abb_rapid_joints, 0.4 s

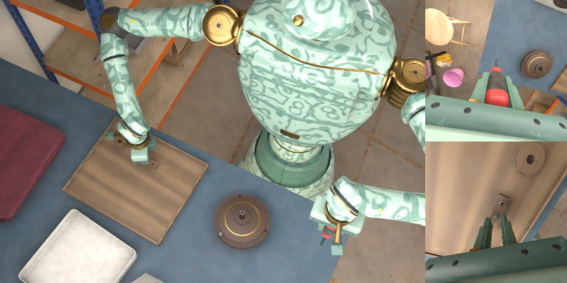R joints 54 79 -81 114 90 -77 -56, 339 -401 47, 0 0 -100, -89 -45 0, 18. L joints 94 42 -71 111 147 -136 -60, 431 185 322, 0 0 -100, 0 -100 0, 29. Torso joints 363. Base. Camera 855 114 1545, -39 -20 -90, -40 92 -4
T_ROB_R: MoveAbsJ [53.9,79.1,-80.7,114.5,90.0,-76.5,-55.8], vmax, fine, tool0;
T_ROB_R: g_MoveTo 17.6;
T_ROB_L: MoveAbsJ [94.0,42.3,-71.2,110.7,146.5,-136.4,-59.8], vmax, fine, tool0;
T_ROB_L: g_MoveTo 28.8;
Set_torso [362.9];
Set_base [0.0,0.0,0.0];

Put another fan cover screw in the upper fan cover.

T_ROB_R: MoveAbsJ [53.6,79.3,-80.8,114.4,89.5,-75.9,-56.0], vmax, fine, tool0;
T_ROB_L: MoveAbsJ [94.1,42.3,-71.2,110.7,146.6,-136.4,-59.8], vmax, fine, tool0;
T_ROB_L: g_MoveTo 18.7;
Set_base [0.2,0.0,0.0];
